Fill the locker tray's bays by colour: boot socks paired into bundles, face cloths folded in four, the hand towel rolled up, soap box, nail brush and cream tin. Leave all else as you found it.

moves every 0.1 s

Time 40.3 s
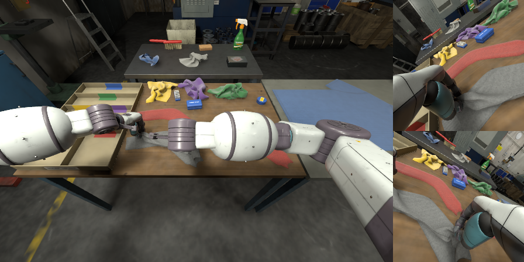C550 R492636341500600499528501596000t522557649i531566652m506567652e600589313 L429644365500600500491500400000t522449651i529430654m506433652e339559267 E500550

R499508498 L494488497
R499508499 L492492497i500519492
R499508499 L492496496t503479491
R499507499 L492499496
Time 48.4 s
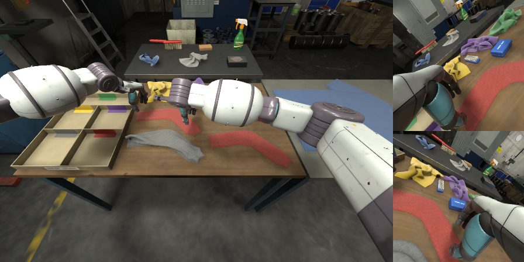C550 R490632383500600500528500596051t521522653i530594655m506594654e592580320 L424632405500600500471500404050t521477653i530407655m506407655e351555288 E500550

R501518500 L500518500
R501521501 L501523501
R501525501e500509496 L500526501
R501524502500501500500e499508497 L500523501
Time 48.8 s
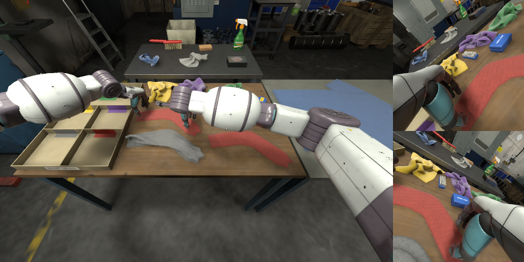C550 R490640383500600500528500596051t521522653i530594655m506594654e592584319 L424640405500600500471500404050t521477653i530407655m506407655e352559289 E500550

R501519501 L498519500
R501514499 L499514500
L499507500
R501503500
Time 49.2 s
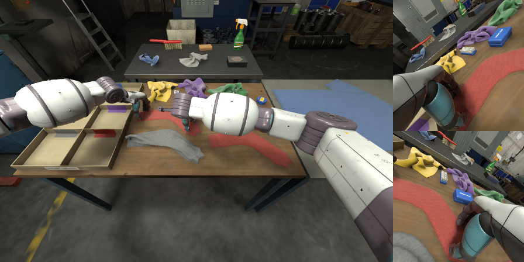C550 R491646383500600500528500596051t521522653i530594655m506594654e592586318 L423646406500600500471500404050t521477653i530407655m506407655e353562289 E500550

hold
hold
hold
R499501500 L500501500
R500502500 L500502500
